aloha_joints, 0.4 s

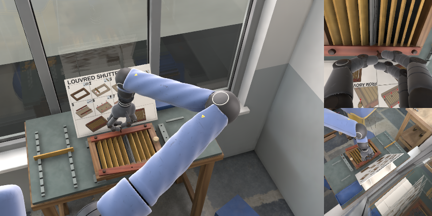R joints -2 108 -3 117 -68 15 50, 562 -619 94, 11 11 -99, 32 94 14, 0, tips 0 -11 159, 15 17 162, -15 0 157. Torso joints 580. Base. Camera -363 -110 1386, 52 -43 -74, -61 -79 3
[-0.038, 1.883, -0.055, 2.034, -1.190, 0.267, 0.864, 0.00, 0.000, -0.011, 0.159, 0.015, 0.017, 0.162, -0.015, 0.000, 0.157, 0.580, 0.000, 0.000, 0.000]

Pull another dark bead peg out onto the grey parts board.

[0.126, 1.963, -0.266, 2.010, -1.129, 0.342, 0.793, 0.00, 0.000, 0.001, 0.151, 0.015, 0.000, 0.152, -0.015, -0.003, 0.154, 0.579, 0.000, 0.000, 0.000]
